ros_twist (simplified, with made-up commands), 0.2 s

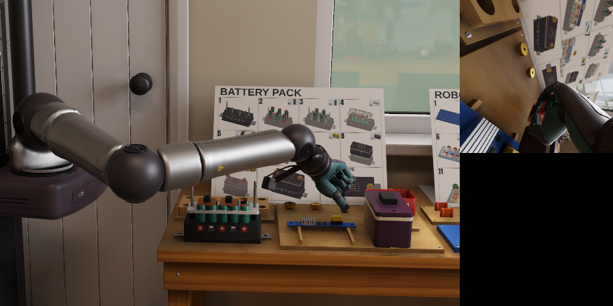R 695 162 25, 64 9 -76, -14 99 0, 5, tips 18 32 107, 18 60 108, 7 44 69, -10 40 61, -21 40 55. Base. Camera 734 -1326 475, -20 96 -22, 98 20 1

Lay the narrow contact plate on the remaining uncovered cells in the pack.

twist: {linear: {x: -0.121, y: -0.092, z: 0.155}, angular: {x: 0.00, y: 0.00, z: 0.00}}
gripper: {position: 0.000}
thumb: {thumb_x: 0.000, thumb_y: 0.000, thumb_z: 0.000}
index: {index_x: 0.000, index_y: 0.000, index_z: 0.000}
middle: {middle_x: 0.000, middle_y: 0.000, middle_z: -0.009}
ring: {ring_x: 0.000, ring_y: 0.000, ring_z: -0.009}
little: {little_x: -0.002, little_y: -0.002, little_z: -0.005}
cmd_vel: {linear: {x: 0.000, y: 0.000}, angular: {z: 0.00}}
